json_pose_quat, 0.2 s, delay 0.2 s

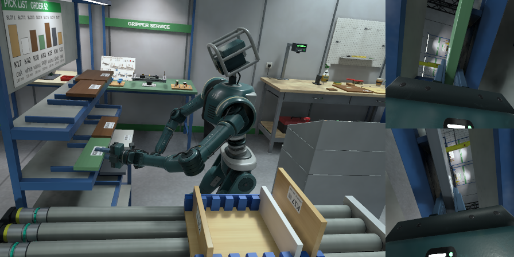R 599 -153 754, 95 31 0, 0 0 100, 18. L 665 164 974, 96 -29 0, 0 0 -100, 18. Base. Camera 396 1340 1580, -13 -92 -37, -99 10 8
{"right": {"position": [0.599, -0.153, 0.754], "rotation": [0.414, 0.415, 0.573, 0.573], "gripper": 0.018}, "left": {"position": [0.665, 0.164, 0.974], "rotation": [0.419, -0.421, 0.569, -0.569], "gripper": 0.018}, "base": [0.000, 0.000, 0.000]}

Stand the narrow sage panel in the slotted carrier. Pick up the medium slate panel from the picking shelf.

{"right": {"position": [0.586, -0.153, 0.776], "rotation": [0.412, 0.417, 0.574, 0.572], "gripper": 0.008}, "left": {"position": [0.652, 0.164, 0.992], "rotation": [0.419, -0.423, 0.569, -0.567], "gripper": 0.008}}
